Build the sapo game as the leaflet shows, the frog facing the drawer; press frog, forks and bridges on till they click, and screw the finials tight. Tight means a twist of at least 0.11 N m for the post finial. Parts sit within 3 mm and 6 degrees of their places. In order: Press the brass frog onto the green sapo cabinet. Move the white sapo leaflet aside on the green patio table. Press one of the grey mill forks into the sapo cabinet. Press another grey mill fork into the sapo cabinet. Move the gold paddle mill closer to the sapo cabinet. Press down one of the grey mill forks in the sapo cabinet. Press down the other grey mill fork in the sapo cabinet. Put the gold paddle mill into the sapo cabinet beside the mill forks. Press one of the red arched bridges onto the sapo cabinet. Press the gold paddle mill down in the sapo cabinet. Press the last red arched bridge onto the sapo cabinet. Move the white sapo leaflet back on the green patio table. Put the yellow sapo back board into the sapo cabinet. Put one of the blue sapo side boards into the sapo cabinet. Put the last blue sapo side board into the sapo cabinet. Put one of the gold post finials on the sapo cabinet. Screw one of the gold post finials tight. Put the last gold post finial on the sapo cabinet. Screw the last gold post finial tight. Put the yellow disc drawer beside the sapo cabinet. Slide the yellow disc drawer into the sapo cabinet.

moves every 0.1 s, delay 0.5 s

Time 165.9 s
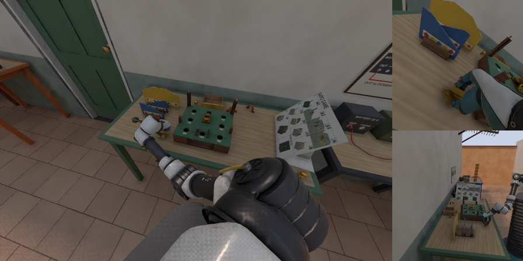C548 R451655384492600505527497596010t514531624i524556625m506556625r490543556l478542551e495617293 E454546

hold
R500498499
hold
hold
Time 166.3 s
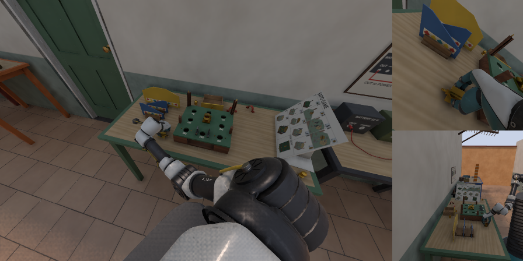C548 R451656384492600505527497596010t515531624i524556625m506556624r490543556l478542551e495617293 E454546

hold
Rt501510497i498494498m500496498
Rt500502500i500499500m500499500
Rt500498500i500502500m500502500
Rt500496500i500503500m500504500
